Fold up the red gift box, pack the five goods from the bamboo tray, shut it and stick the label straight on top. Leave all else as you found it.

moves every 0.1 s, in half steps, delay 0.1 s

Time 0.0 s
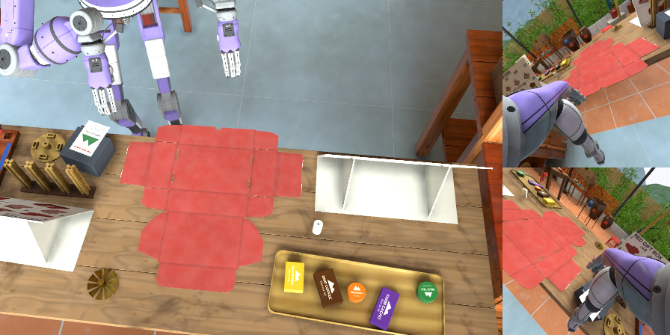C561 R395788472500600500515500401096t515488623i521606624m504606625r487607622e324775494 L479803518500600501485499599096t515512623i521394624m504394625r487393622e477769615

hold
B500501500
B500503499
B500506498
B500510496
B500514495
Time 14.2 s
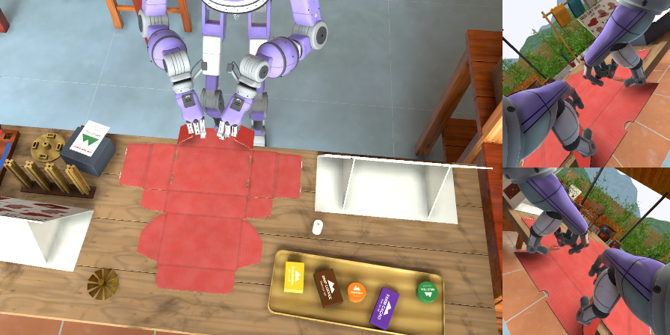C561 R457820462507598480531479407027t514517607i516576607m506543574r490540566e415802557 L481820460490598483548519586027t514482606i516424607m506457574r490460566e546799541

R437476445502516500500 L552476429502484500500
R428488432502518500500 L561490418502482500500
R427492426502518502500 L563496416502482500500
R425494426502518502500 L563498416502482498500
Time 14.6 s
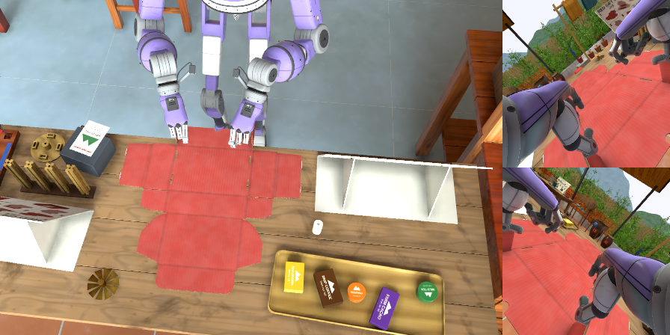C561 R445814451505598481521480404027t516517607i516576607m506543574r490540566e412799548 L491814446492598483538519591027t516482606i516424607m506457574r490460566e547796532

R427498428502518500500 L561500420502482498500
R427506428500518500500 L559504420500482500500
R429512430498518502500 L555510419500482500500
R431520430498520502500 L553516417498480498500
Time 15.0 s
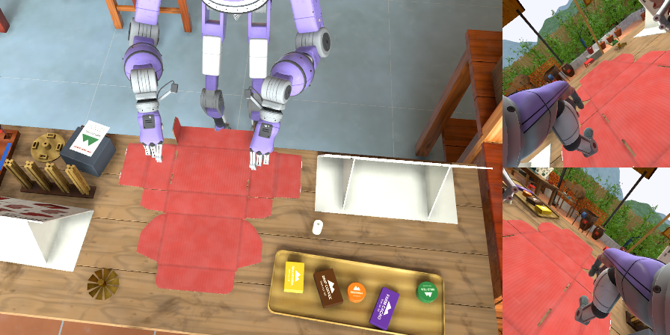C561 R428814435502598482508482402027t516517607i516576607m506543574r490540566e410793537 L504814428495599484526517595027t516482606i516424607m506457574r490460566e547791522

R433524430496520500500 L551522417496480498500
R437530429494518501500 L549528417496480500500
R441536427494518503500 L547532417494482501500
R457552444496516502500 L534550435494486499500
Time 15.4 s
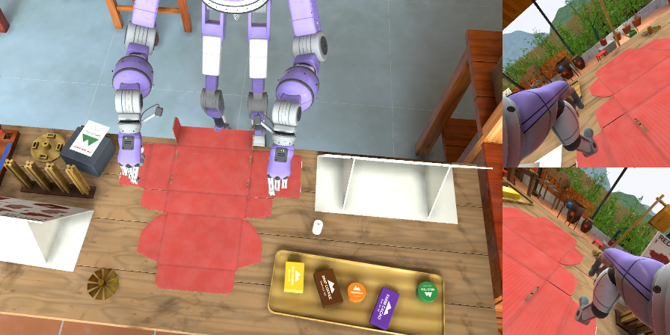C561 R413819419500598480494480402027t516517607i516576607m506543574r490540566e410787526 L516819410497598483511518598027t516482606i516424607m506457574r490460566e543785512

R475566466498510500500 L520566458496490498500
R489548485498504500500 L508548481
hold
R502504500
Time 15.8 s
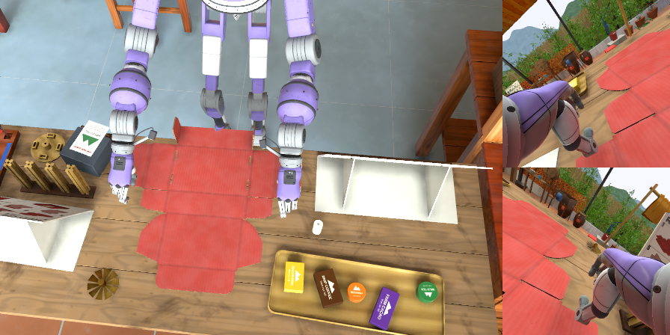C561 R406830410498598479486479403027t516517607i516576607m506543574r490540566e413781518 L521830399498598481504520598027t516482606i516424607m506457574r490460566e537780505

L500502502
hold
R500500500
hold
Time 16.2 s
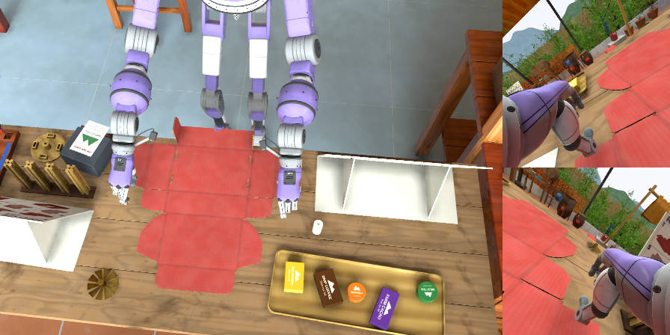C561 R406830410497598479486479403027t516517607i516576607m506543574r490540566e413781518 L521830399499598480504520598027t516482606i516424607m506457574r490460566e537780505

R498510498 L498512498
R495534494 L498534496
R498542496 L496540498
R499524508 L499524508
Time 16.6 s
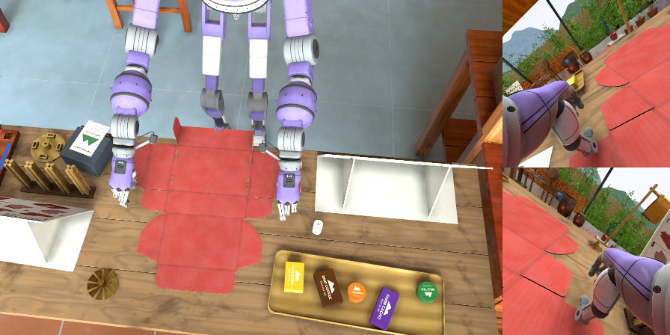C561 R406835410497598479486479403027t516517607i516576607m506543574r490540566e414780517 L521835399499598480504520598027t516482606i516424607m506457574r490460566e536779505

R500508524 L502510524
R501508538 L503508538
R504508548 L504508546t500503500
R505508552t500497500 L504510546t500503501
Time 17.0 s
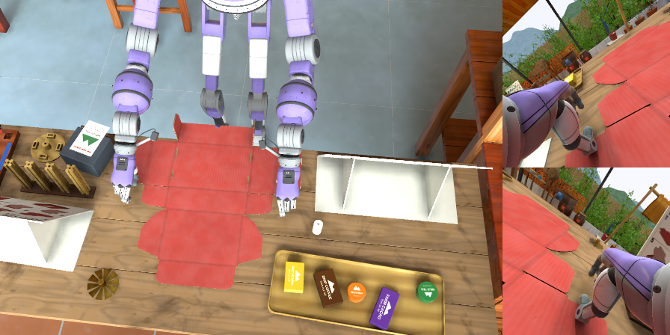C561 R406836415497598479486479403025t516519606i516576607m506543574r490540566e413784521 L521835404499598480504520598025t516480606i516424607m506457574r490460566e538783509

R503506552 L504510544t501504501
R502506548 L504510542
R504506540t501497500 L505510538
R503506530t501497500 L505510530t501504500
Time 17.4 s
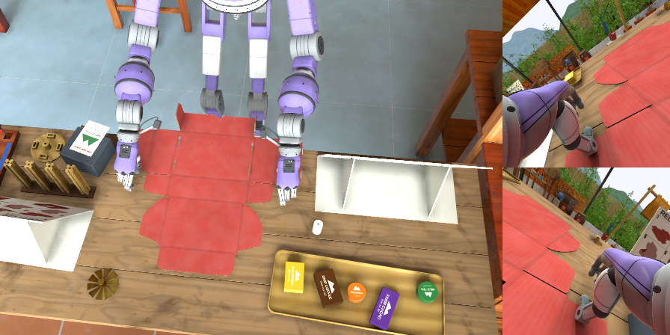C561 R407836425497598479486479403026t516518606i516576607m506543574r490540566e411791532 L522835413499598480504520598026t516481606i516424607m506457574r490460566e542789517

R501498514 L501500514t500504500e513504511
R500480498t501497500 L500480498t500505500
R499468490 L499468490
R499478494t500501500 L501478492t500499500
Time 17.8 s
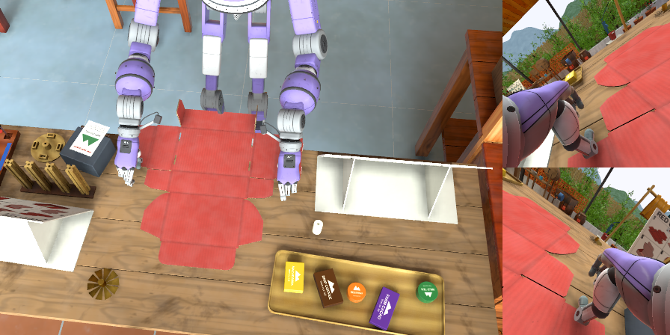C561 R407833427497598479486479403029t517516607i516576607m506543574r490540566e410793536 L522833415499598480504520598030t516485607i516424607m506457574r490460566e544790520

L502494498t500498499
hold
hold
R508510495502502500500 L490512499502498500500
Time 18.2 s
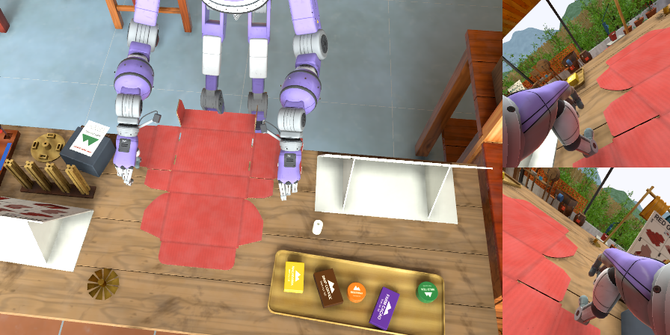C561 R407831427497598479486479403028t516517607i516576607m506543574r490540566e410792535 L522831414499598480504520598028t516483607i516424607m506457574r490460566e545790519

R515522491504504500500 L480522496504498500500
R517526488504506500500e509494483 L477524494504498500500
R517524488504506500500e501492484 L476524496504496500500
R517514492502504500500e505494490 L476516498
